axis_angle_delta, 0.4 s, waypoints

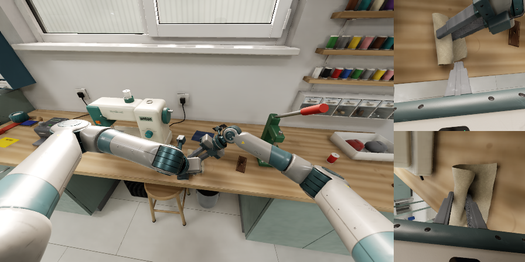R 619 90 30, -2 70 -71, 2 -71 -70, 29. L 516 68 71, 49 -19 -85, 3 -97 24, 0. Base. Camera 142 10 588, 79 9 -61, 11 -99 0

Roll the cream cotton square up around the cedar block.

right position: 0.0 0.8 0.1; rotation: -1.00 -0.03 0.00 19.9; gripper: 2.6
left position: 0.9 -3.4 -1.8; rotation: 0.64 -0.76 0.10 21.8
base: 0.0 0.0 0.0
